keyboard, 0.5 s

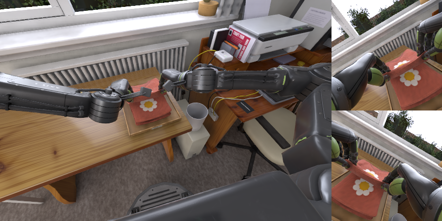R -14 379 415, -34 92 19, -41 -33 85, 1, tips 19 39 125, 22 55 127, 5 56 125, -13 47 122, -28 49 109. L -139 377 368, 11 92 38, 28 33 -90, 2, tips 9 -37 124, 21 -53 126, 1 -55 127, -13 -48 121, -28 -49 109. Base. Head -14 52. Camera 509, 0 78 62, 100 0 0

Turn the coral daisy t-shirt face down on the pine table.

R> d9 f27 s17 i2 j1 x1 L> d9 f27 s17 i2 j1 x2
